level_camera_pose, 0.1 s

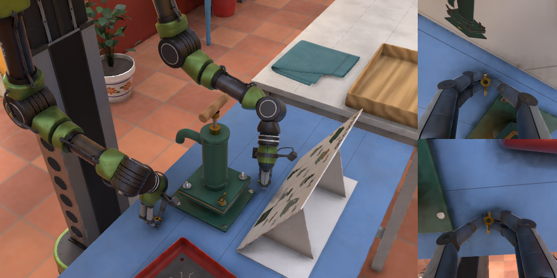R -159 960 799, 0 100 0, -53 0 -85, 8, tips 0 -13 145, 12 12 146, -12 12 147. L 155 960 930, 0 100 0, -16 0 -99, 9, tips 0 13 145, 12 -13 146, -12 -13 147. Base. Camera 1737, -1 64 76, 100 1 0
R460740450500600500447500415008t500500500i500500500m500500500 L539740482500600500484500401009t500500500i500500500m500500500 B500500500

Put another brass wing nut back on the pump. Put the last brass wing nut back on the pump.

R460737450500600500447500415000t500511495i500491497m500490496 L539737482500600500483500401000t500487494i500509497m500512496
